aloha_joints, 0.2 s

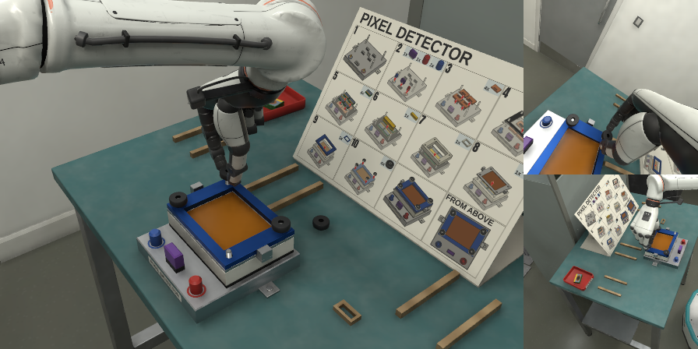R joints 16 11 94 12 90 -123, 578 -11 104, 0 0 -100, 34 94 0, 9, tips 22 45 177, 22 87 178, 10 64 89, -14 60 80, -31 59 72. Torso joints 355. Base. Camera 68 -517 611, 61 52 -59, 64 -77 -2
[0.285, 0.191, 1.643, 0.204, 1.578, -2.151, 0.07, 0.022, 0.045, 0.177, 0.022, 0.087, 0.178, 0.010, 0.064, 0.089, -0.014, 0.060, 0.080, -0.031, 0.059, 0.072, 0.355, 0.000, 0.000, 0.000]

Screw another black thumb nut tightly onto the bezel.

[0.286, 0.193, 1.646, 0.205, 1.575, -2.153, 0.00, 0.023, 0.055, 0.174, 0.024, 0.078, 0.176, 0.009, 0.063, 0.090, -0.014, 0.060, 0.079, -0.031, 0.059, 0.072, 0.355, 0.000, 0.000, 0.000]
